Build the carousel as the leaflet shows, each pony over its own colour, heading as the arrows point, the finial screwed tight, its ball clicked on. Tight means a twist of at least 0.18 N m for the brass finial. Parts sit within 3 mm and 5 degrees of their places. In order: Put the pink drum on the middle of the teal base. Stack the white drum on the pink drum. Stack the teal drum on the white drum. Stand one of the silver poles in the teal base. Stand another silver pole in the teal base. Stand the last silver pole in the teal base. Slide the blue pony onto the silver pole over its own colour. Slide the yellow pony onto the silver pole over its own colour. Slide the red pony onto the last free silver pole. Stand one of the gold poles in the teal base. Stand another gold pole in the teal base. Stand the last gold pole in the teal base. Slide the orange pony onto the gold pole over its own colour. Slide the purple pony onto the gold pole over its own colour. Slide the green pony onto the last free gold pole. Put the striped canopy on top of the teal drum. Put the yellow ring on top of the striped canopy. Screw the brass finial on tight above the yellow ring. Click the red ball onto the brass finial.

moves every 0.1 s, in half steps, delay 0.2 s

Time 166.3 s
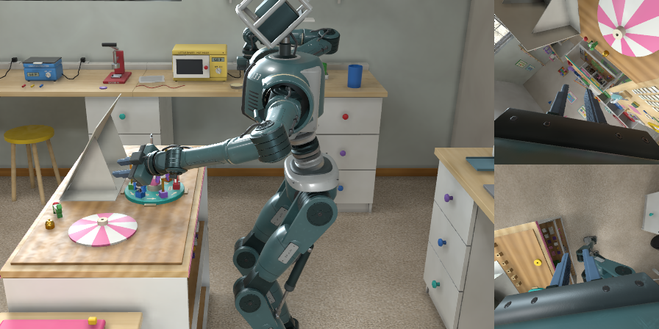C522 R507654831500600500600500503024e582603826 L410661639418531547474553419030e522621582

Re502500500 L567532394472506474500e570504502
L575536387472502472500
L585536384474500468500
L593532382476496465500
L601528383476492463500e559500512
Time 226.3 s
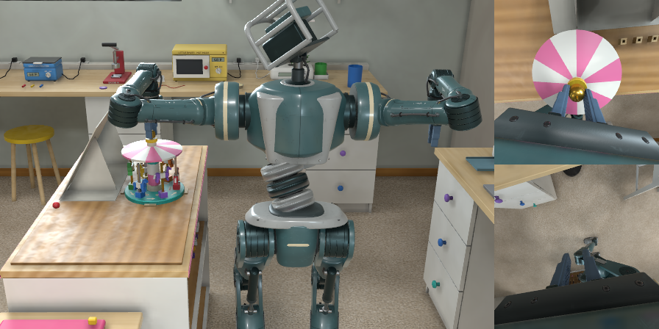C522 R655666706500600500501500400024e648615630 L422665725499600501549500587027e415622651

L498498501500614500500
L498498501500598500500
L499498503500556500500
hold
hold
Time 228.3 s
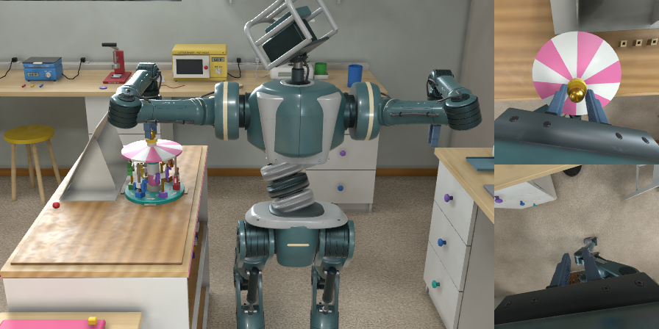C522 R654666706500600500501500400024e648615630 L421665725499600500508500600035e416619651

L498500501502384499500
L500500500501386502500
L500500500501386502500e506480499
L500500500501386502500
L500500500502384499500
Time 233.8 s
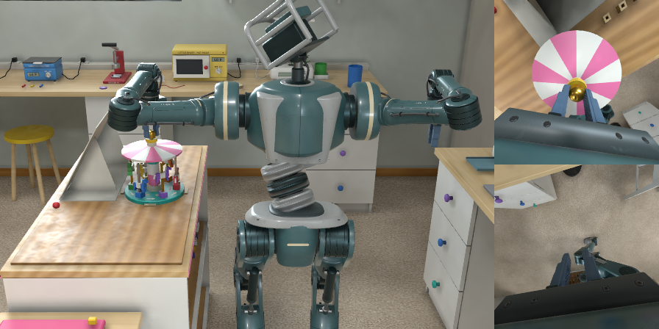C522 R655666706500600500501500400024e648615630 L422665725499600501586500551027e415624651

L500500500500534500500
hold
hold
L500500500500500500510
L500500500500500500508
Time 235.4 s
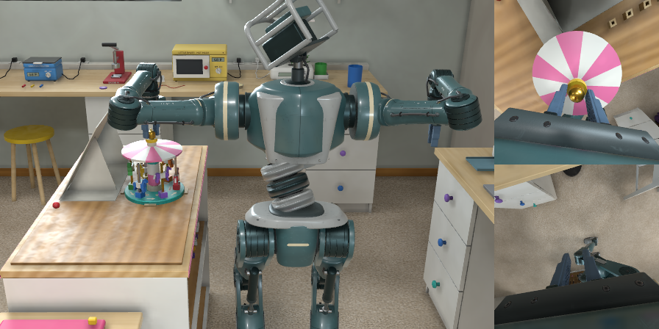C522 R654666706500600500501500400024e648615630 L421666725499600500548500588035e415621651

L500500500500386500500
L500500500501386502500e504484500
L500500500501386502500
L500500500503384501500
L500500500500384500500e504482500
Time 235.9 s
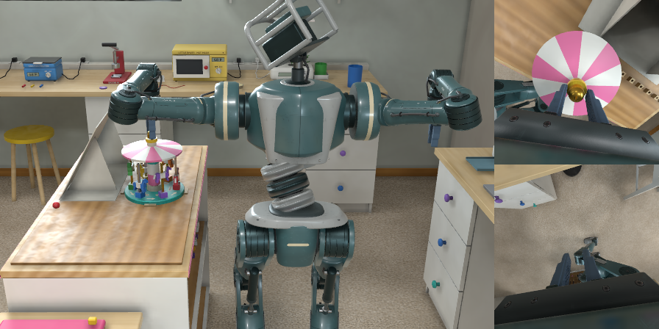C522 R655666706500600500501500400024e648615630 L421666725499600501440499580035e416617650

L500500500500386500500
L500500500501386502500
L500500500501384502500e507480496
L500498500503386501500
L500500500503386501500
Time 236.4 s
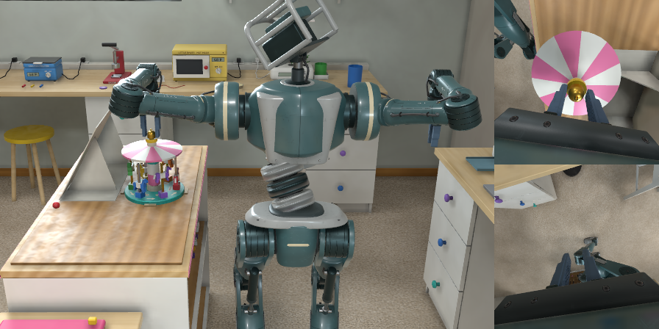C522 R655666706500600500501500400024e648615630 L421666725499600500400499499035e418611650

L500500500500384500500e507478500
L500500500500384500500
L498500501500386500500
L500500500501386502500
L500500500501386502500e511474503
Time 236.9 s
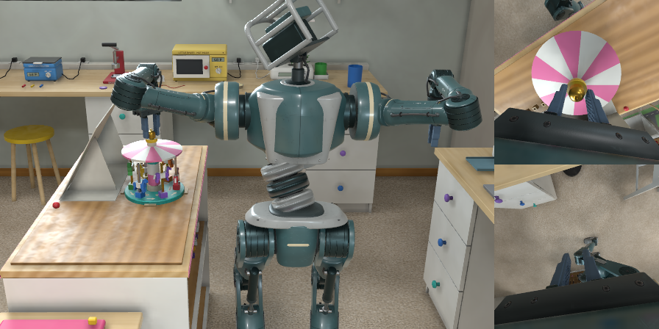C522 R654666706500600500501500400024e648615630 L421665725499600501450500414035e420605650

L500500500501386502500
L500500500502384499500
L502500499502384499500
L500500500500386500500e515468505
L500500500500390500500
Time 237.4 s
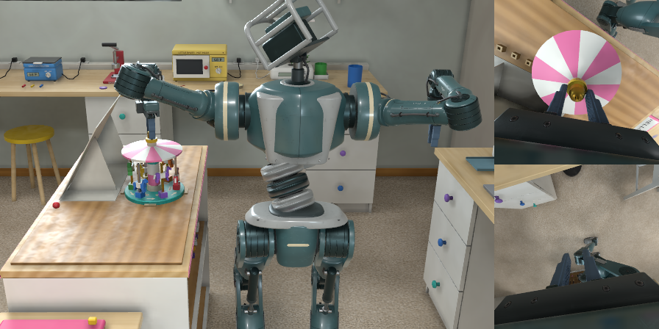C522 R654666706500600500501500400024e648615630 L421666725499600501549501413035e424596651

L500500500500422500500
L500500500500466500500
hold
L500500500500500500487
hold
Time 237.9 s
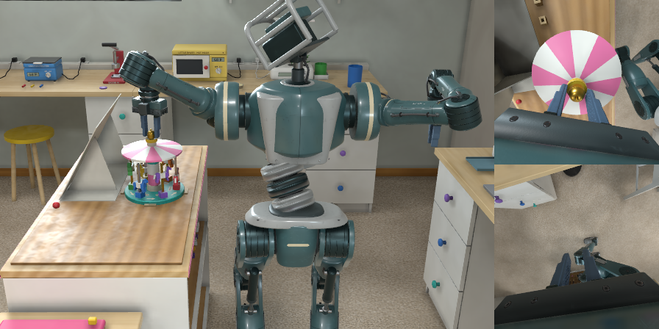C522 R655666706500600500501500400024e648615630 L421665725499600500592501461035e427592653

hold
hold
L498500501500504500500
L500500500500538500493
L500500500500580500504e485532491
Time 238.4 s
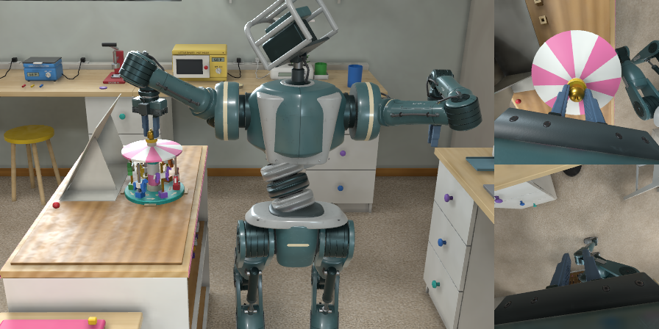C522 R655666706500600500501500400024e648615630 L422666725499600500592501460027e427592653

L500500500500608500500
L500500500500614500500
L500500500500614500500
L500500500499616498500e483536496
L500500500499616498500
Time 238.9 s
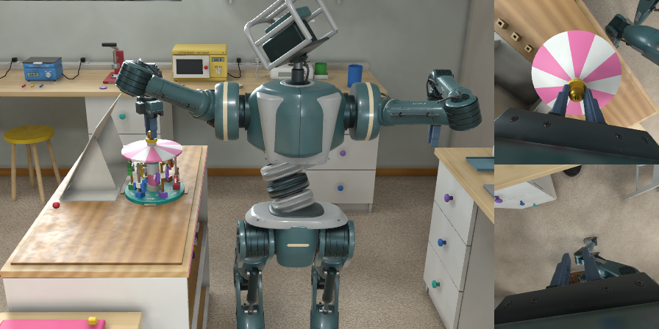C522 R655666706500600500501500400024e648615630 L422666725499600501537501407027e423600651

L500500500499614498500
L500500500498614501500
L500500500498616501500e487530499
L500500500497616499500
L500500500497614499500
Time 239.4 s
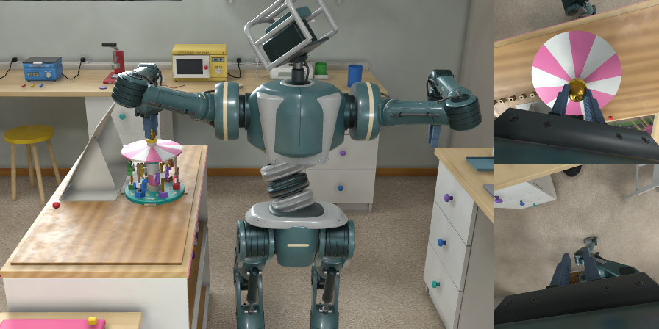C522 R655666706500600500501500400024e648615630 L422666725499600501439500421027e420608650

L500500500500614500500
L500500500500616500500e493526500
L500500500499616498500
L500500500499614498500
L500500500499614498500
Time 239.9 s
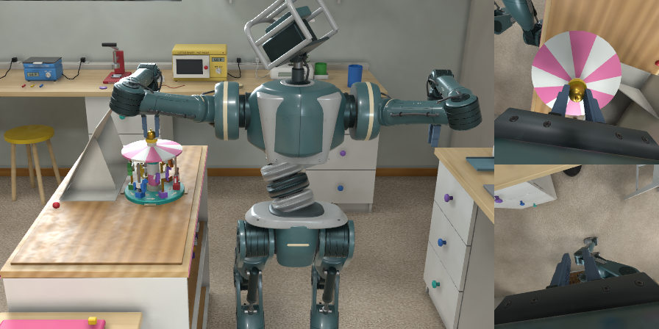C522 R654666706500600500501500400024e648615630 L422666725499600501401499513027e417614650

L500500500499616498500e493520504
L500500500499616498500
L500500500499616498500
L500500500497614499500e493518504
L500500500497614499500
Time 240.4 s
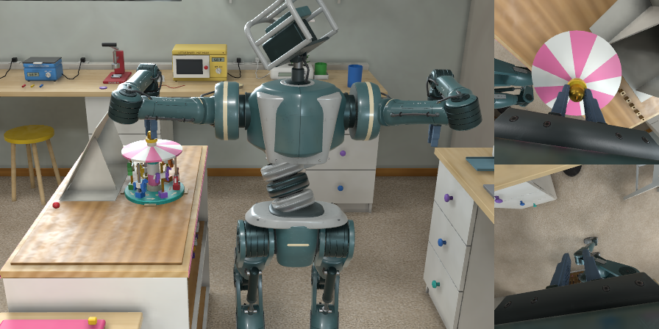C522 R655666706500600500501500400024e648615630 L422666725499600501460499592027e416618650

L500500500497616499500
L500500500497616499500e494516506
L500500500497614499500
L500500500497614499500
L500500500500616500500e497514507
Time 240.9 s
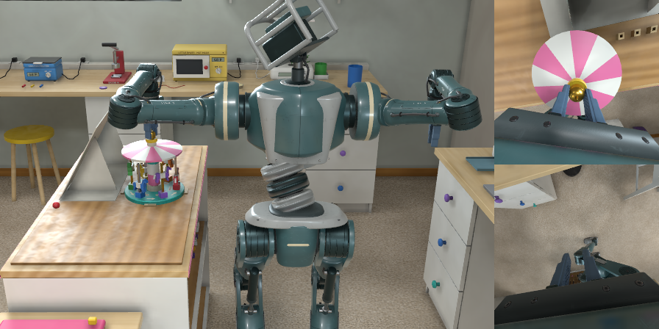C522 R654666706500600500501500400024e648615630 L422666725499600501559500581027e415623651

L500500500500612500500
L500500500500578500500
L500500500500534500500
hold
hold
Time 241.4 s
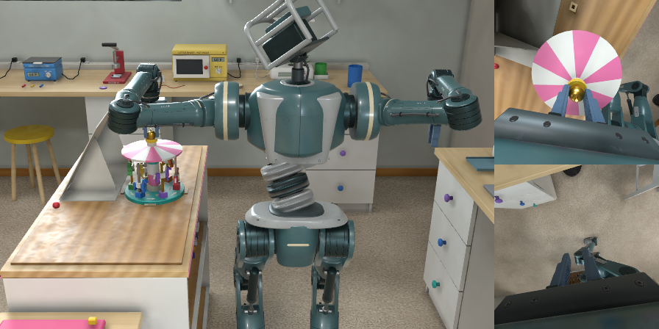C522 R655666706500600500501500400024e648615630 L422666725499600501600501508027e415625651

L500500500500500500510
L500500500500500500508
hold
hold
L500498500500496500500
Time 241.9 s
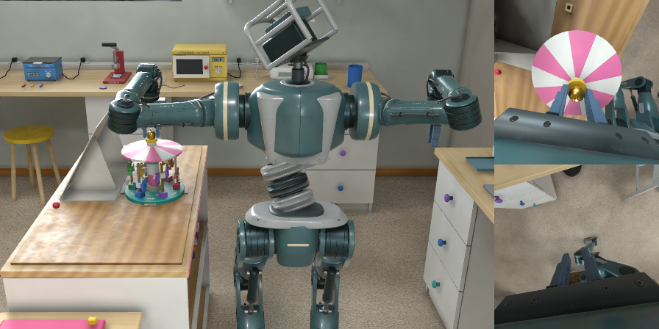C522 R655666706500600500501500400024e648615630 L422666725499600501600501507035e415625651

L500500500500464500500
L500500500500424500500e500496500
L500500500500398500500
L498500501500392500500
L500500500501390502500
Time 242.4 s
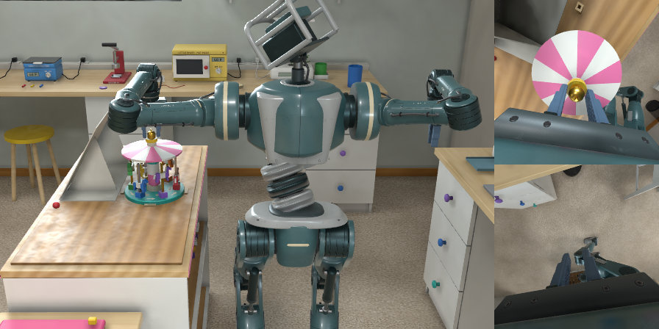C522 R655666706500600500501500400024e648615630 L422666725499600501591501542035e415624651

L500500500501392502500e503488498
L500500500501392502500
L500500500502390499500
L500500500502390499500e503490498
L500500500500392500500
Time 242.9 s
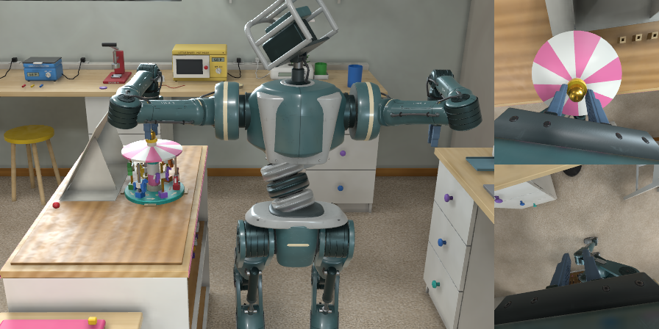C522 R654666706500600500501500400024e648615630 L421666725499600500516500599035e416620651

L500500500501392502500
L500500500501390502500
L500500500501390502500e503488498
L500500500500392500500
L500500500502392499500
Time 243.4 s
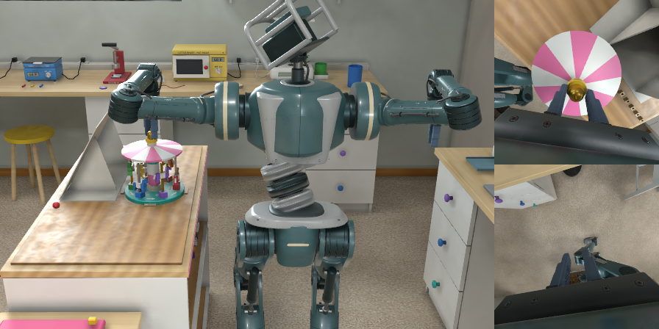C522 R655666706500600500501500400024e648615630 L422666725499600500420499560035e417616651

L500500500503392501500
L500500500501392502500
L500500500500394500500e506482501
L500500500500426500500
L500500500500468500500
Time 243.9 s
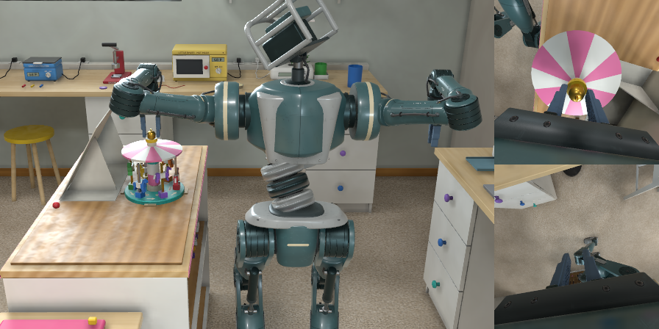C522 R655666706500600500501500400024e648615630 L422666725499600501403499477035e418611650

hold
L500500500500500500481
hold
hold
hold
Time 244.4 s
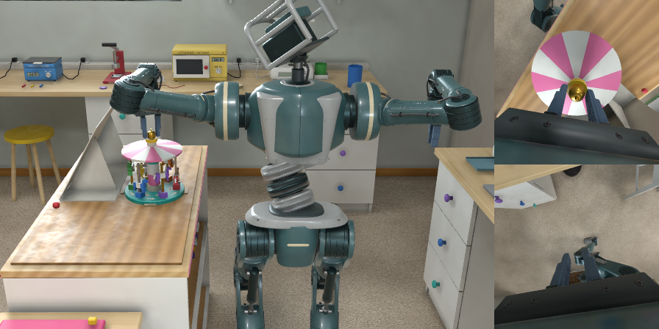C522 R655666706500600500501500400024e648615630 L422666725499600501411500455028e419610650

L500500500500502500500
L500500500500536500500
L500500500500578500500
L500500500500602500500e493522500
L500500500500608500500
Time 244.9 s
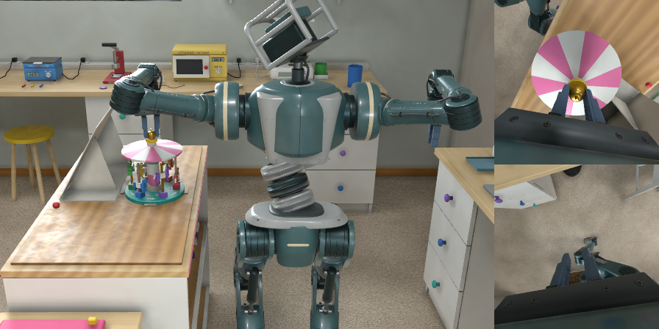C522 R655666706500600500501500400024e648615630 L422666725499600501402499480027e418611650

L500500500499608498500
L499500498497608499500e494520501
L499500498497608499500
L499500498499610498500
L500500500499610498500
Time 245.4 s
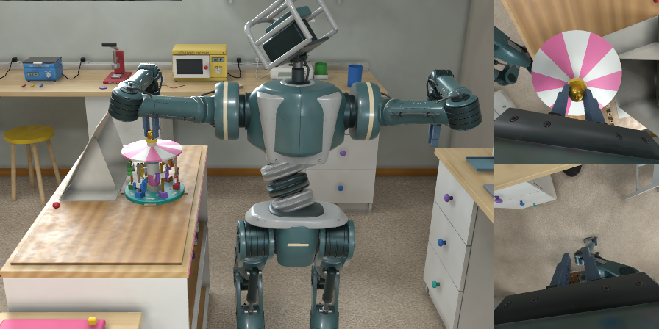C522 R655666706500600500501500400024e648615630 L422666725499600501428499569027e417617650

L498500501497608499500e492520503
L498500501497608499500
L498500501497610499500
L498500501498610501500
L498500501500608500500e496516505
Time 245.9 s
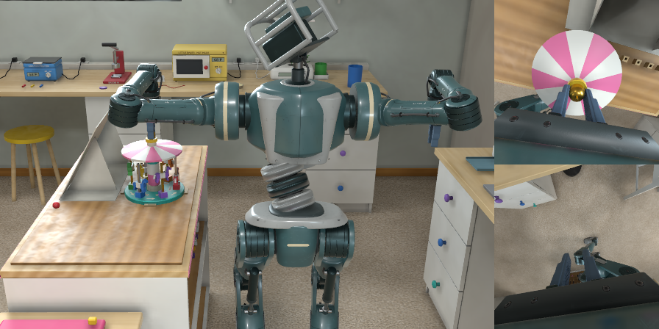C522 R655666706500600500501500400024e648615630 L422666725499600501518499598027e416621651

L498500501497608499500
L498500501497610499500
L500500500500612500500e498514504
L500500500500610500500
L500500500498576501500
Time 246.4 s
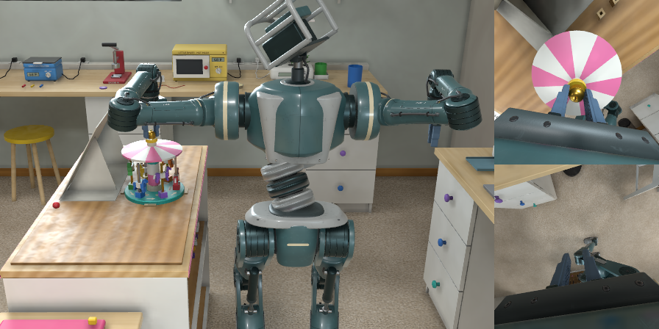C522 R655666706500600500501500400024e648615630 L421666725499600501591500541028e415624651

L500500500498534501500
hold
hold
L500500500500500500513
hold
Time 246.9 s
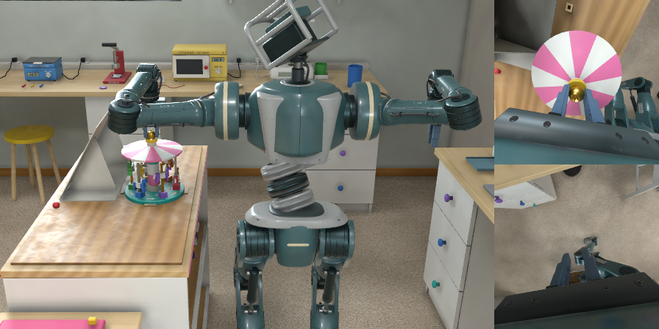C522 R655666706500600500501500400024e648615630 L422666725499600501600501508027e414625652

hold
L500498500
hold
L500486500
L500470500
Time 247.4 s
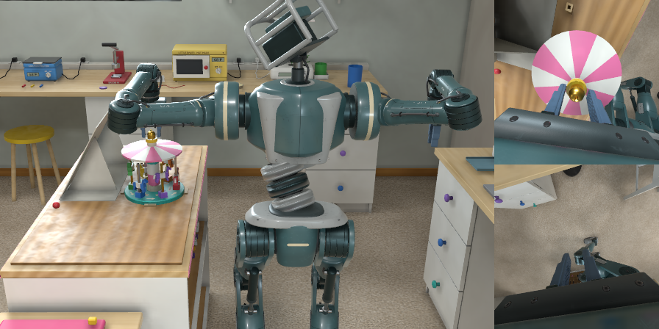C522 R655666706500600500501500400024e648615630 L422666725499600501600501508040e414625652

L496458493500494500500
L490454485500486500500e507484489
L477466460500476500500e525478461
L464486435500468500500e542486436
L453508418500464500500e554500421
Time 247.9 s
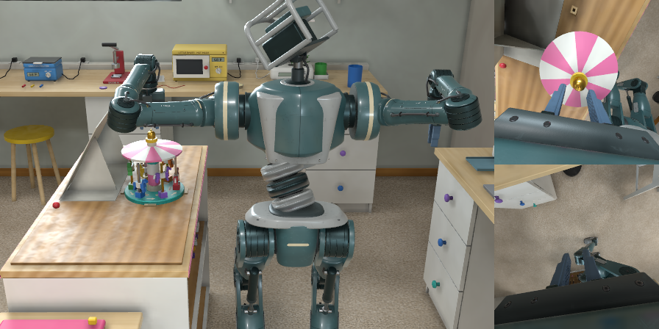C522 R655666706500600500501500400024e648615630 L419656721499600501598501518040e416622649

L447526415500464500500e557508426
L443540420500462500500e556512434
L440548424500462500503e550514448
L435554430500462500500e541512460
L430556438500462500500e527510476
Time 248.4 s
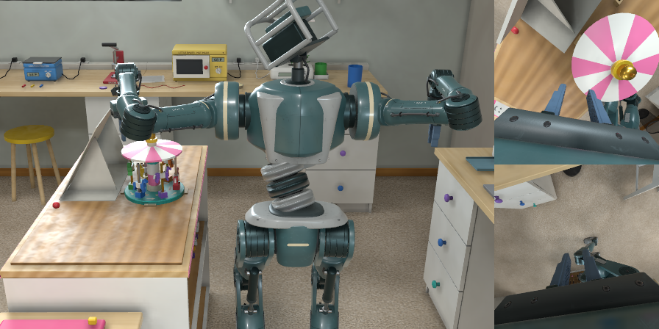C522 R655666706500600500501500400024e648615630 L405664700500600501587500549043e430624631

L425556448498462501500e509512492
L421558460498462501500e495512503
L415558473498462501500e481518514
L411558485500462500500
L406556497501462502500
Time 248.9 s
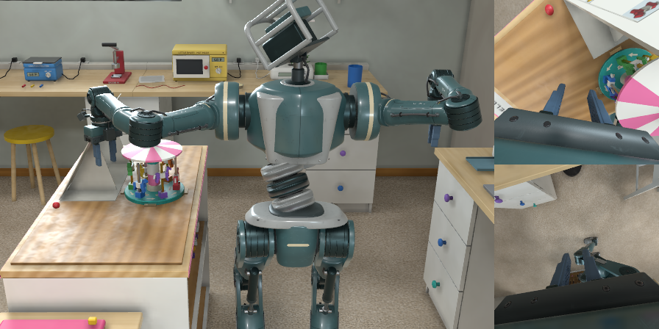C522 R655666706500600500501500400024e648615630 L385679688500600501565499576043e432628629

L405554507499462503500
L406554516498462501500
Re500500500 L406554524500462500500e445524570
L409556529501462502500e450528574
L415556530499462503500e452524582
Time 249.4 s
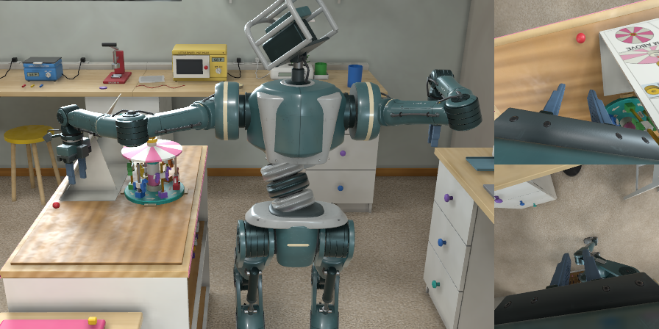C522 R655666706500600500501500400024e648615630 L361694689501600501535499594043e419632643

L428556529499466503500
L442552525501472502500
L461542517501480502500
L480528513501488502500
L493516507501494502500
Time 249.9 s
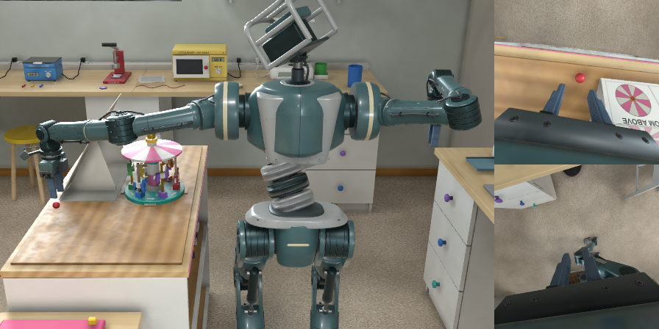C522 R654666706500600500501500400024e648615630 L344708695501600501508499600043e410637662

hold
L498502501
hold
hold
L501518502498498501500
L501536502
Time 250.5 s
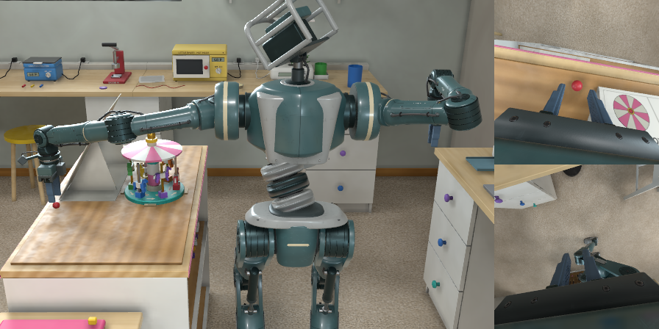C522 R655666706500600500501500400024e648615630 L343710695501600502506498600043e409638663

L499538503
L499528503
L500514500
hold
hold
